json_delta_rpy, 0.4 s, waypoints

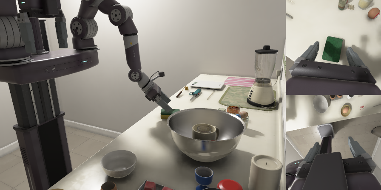R 340 -247 412, 0 0 -100, 0 -100 0, 94. L 454 296 68, 60 34 -73, 43 -90 -8, 88. Camera 875 -653 457, -49 82 -31, 87 50 -5

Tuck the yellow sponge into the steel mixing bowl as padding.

{"right": {"position": {"x": 0.2, "y": 0.2, "z": 0.0}, "rotation": {"roll": 0.0, "pitch": -0.1, "yaw": 0.0}}, "left": {"position": {"x": -3.2, "y": 0.4, "z": -24.0}, "rotation": {"roll": -7.7, "pitch": 6.9, "yaw": 0.4}, "grip": 0.88}}
